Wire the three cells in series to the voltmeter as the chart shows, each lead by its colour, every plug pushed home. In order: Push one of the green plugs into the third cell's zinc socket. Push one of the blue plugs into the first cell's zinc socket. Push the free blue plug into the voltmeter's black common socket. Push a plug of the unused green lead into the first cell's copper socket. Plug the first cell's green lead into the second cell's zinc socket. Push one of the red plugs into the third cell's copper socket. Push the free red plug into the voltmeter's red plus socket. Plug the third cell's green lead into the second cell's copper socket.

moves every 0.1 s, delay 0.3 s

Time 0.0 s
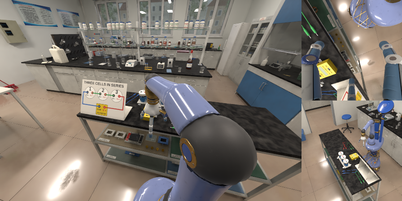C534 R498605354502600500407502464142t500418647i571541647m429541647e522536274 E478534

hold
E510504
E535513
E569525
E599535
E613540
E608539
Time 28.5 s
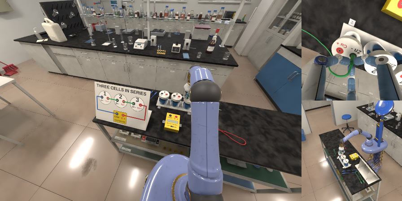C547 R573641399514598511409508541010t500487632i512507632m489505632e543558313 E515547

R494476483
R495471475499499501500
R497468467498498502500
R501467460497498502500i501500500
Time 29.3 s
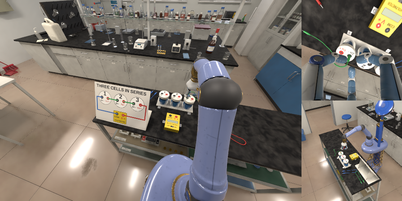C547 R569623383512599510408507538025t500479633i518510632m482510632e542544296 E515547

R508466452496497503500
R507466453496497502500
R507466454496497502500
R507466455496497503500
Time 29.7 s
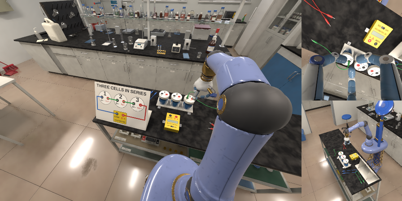C547 R571609363508599507406506534026t500479633i518510632m482510632e544536278 E515547

R506468457496498503500
R505474463496498502500
R504480471497498501500
R504486479498499501500
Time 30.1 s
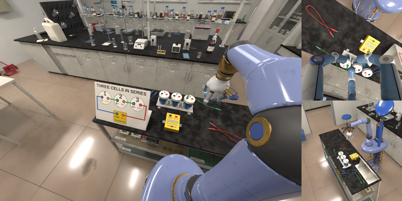C547 R574595343505600503404504529026t500479633i518510632m482510632e546532261 E515547

R503490486498499501500
R501495493
hold
hold
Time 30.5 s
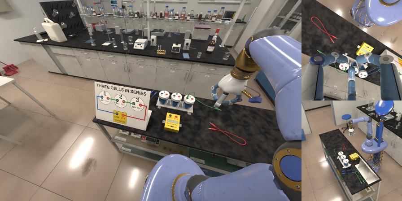C547 R576586331503600501404502527026t500479633i518510632m482510632e546531251 E515547

hold
B500501500
B500504500
B499507500
B499511500
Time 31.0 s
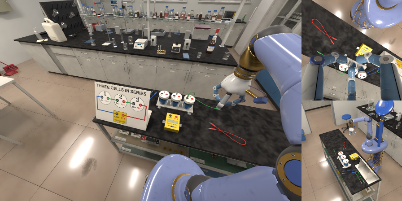C547 R576584329502600499403502526026t500479633i518510632m482510632e546531251 E515547

B498515500
B497519500
B497522500
B497526500
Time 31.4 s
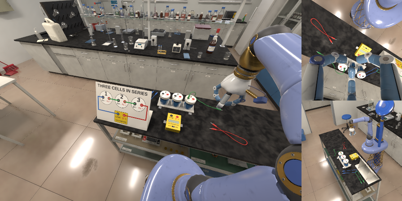C547 R576584329502600499403502526026t500479633i518510632m482510632e546531251 E515547

B496529500
B496532500
B495535500
B495539500
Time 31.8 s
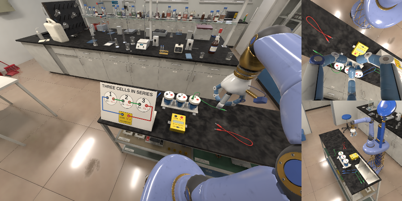C547 R576585329502600499403502526026t500479633i518510632m482510632e546531251 E515547

B495542500
B494543500
B494545501
B494547501
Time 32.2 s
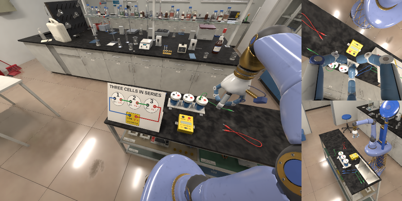C547 R576585329502600499403502526026t500479633i518510632m482510632e543531251 E515547

B493550500
B493551500
B493552500
B493552500
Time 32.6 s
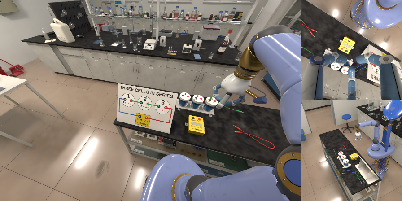C547 R576584329502600499404502526026t500479633i518510632m482510632e546531251 E515547

B493553500
B493553501
B493553501
B493552500
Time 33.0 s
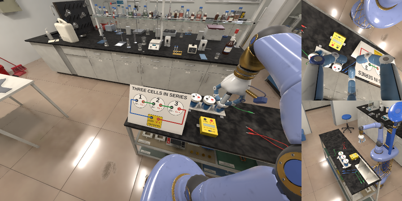C547 R576585329502600499403502526026t500479633i518510632m482510632e546531251 E515547

B493552500
B493551500
B494550500
B494548500
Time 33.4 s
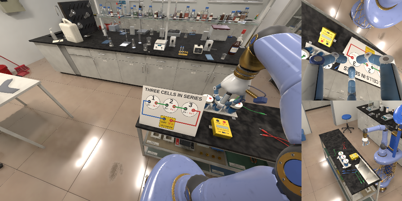C547 R576584329502600499403502526026t500479633i518510632m482510632e546531251 E515547

B494546500
B494544501
B494542501
B495540500
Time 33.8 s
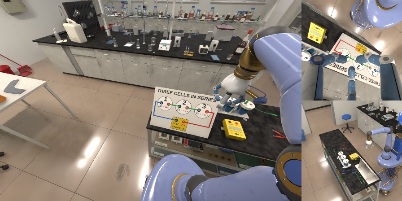C547 R576585329502600499403502526026t500479633i518510632m482510632e546531251 E515547

B495537500
B496533500
B496530500
B496527500
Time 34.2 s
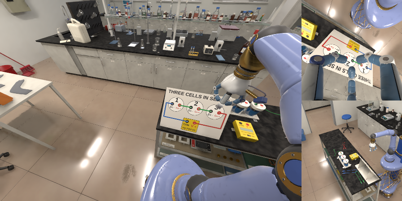C547 R576584329502600499403502526026t500479633i518510632m482510632e546531251 E515547

B497524500
B498521500
B498517500
B498513500
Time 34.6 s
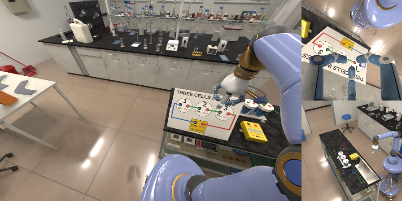C547 R576584329502600499403502526026t500479633i518510632m482510632e546531251 E515547

B498508500
B499505500
hold
B500502498
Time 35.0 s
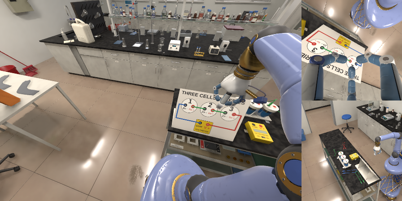C547 R576584329502600499403503526026t500479633i518510632m482510632e546531251 E515547

B500504496
B500508493
B500511491
B500513488
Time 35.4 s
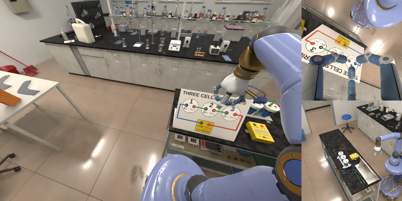C547 R576585329502600499403502526026t500479633i518510632m482510632e546531251 E515547

B501515486
B501519483
B500522481
B500524479
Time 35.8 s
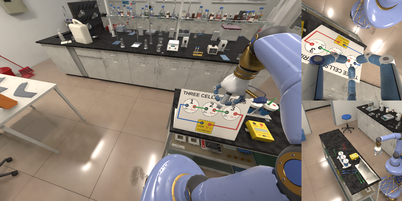C547 R576584329502600499403502526026t500479633i518510632m482510632e546531251 E515547

B501526476
B501529474
B501532472
B501534470
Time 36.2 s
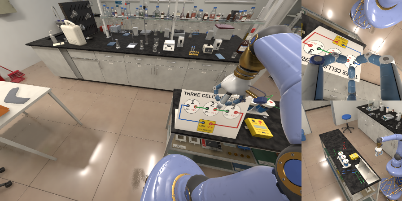C547 R576584329502600499403502526026t500479633i518510632m482510632e545531251 E515547

B501536468
B501538466
B501540464
B501543462
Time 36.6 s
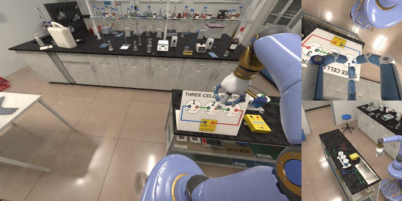C547 R576584329502600499403502526026t500479633i518510632m482510632e546531251 E515547

B501545461
B502546460
B502547458
B502549456
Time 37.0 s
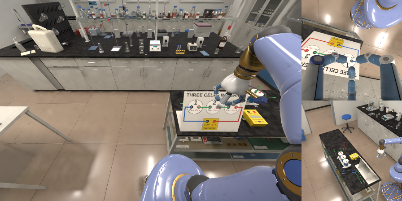C547 R576585329502600499403502526026t500479633i518510632m482510632e546531251 E515547

B502551455
B502553453
B502554452
B503554452
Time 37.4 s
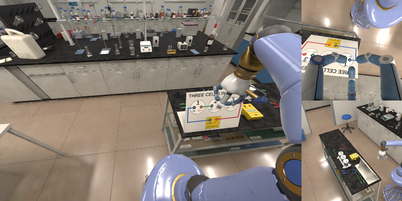C547 R576585329502600499403502526026t500479633i518510632m482510632e546531251 E515547

B503555451
B502556450
B502557449
B503558449
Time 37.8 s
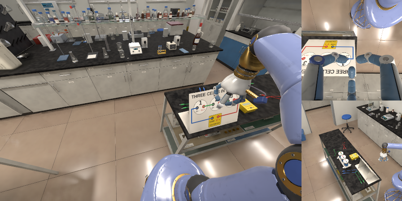C547 R576584329502600499403502526026t500479633i518510632m482510632e543531252 E515547

B503558449
B503558448
B503558448
B503559448
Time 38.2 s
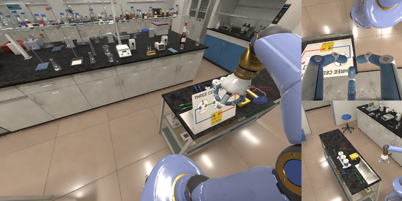C547 R576584329502600499403502526026t500479633i518510632m482510632e543531252 E515547

B502559449
B502558449
B503558448
B503557449
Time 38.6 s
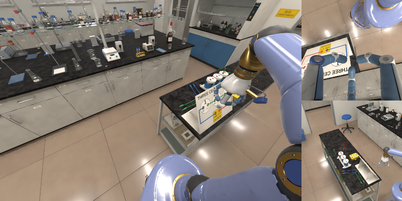C547 R576584329502600499403502526026t500479633i518510632m482510632e543531252 E515547

B503557450
B502556451
B502555451
B502554452
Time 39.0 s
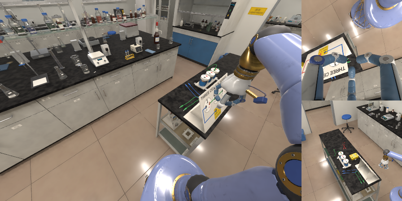C547 R576584329502600499403502526026t500479633i518510632m482510632e543531251 E515547

B503552453
B503551454
B502550456
B501549457
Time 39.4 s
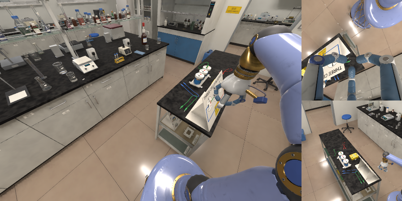C547 R576584329502600499403502526026t500479633i518510632m482510632e546531251 E515547

B502547459
B502545460
B502543462
B501541464
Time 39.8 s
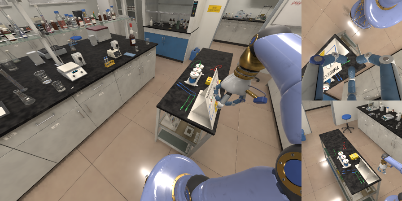C547 R576584329502600499403502526026t500479633i518510632m482510632e546531251 E515547

B501539465
B501537467
B501534469
B501532471
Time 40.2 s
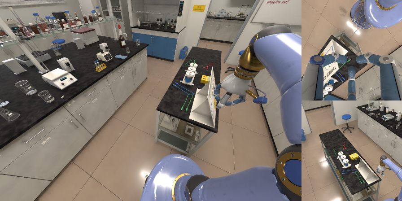C547 R576584329502600499403502526026t500479633i518510632m482510632e544531251 E515547

B501530474
B500528476
B500525478
B501522480
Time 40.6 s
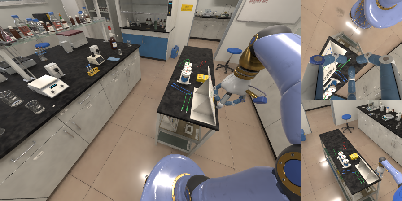C547 R576584329502600499403502526026t500479633i518510632m482510632e546531251 E515547

B501520482
B500518485
B500515487
B500511489
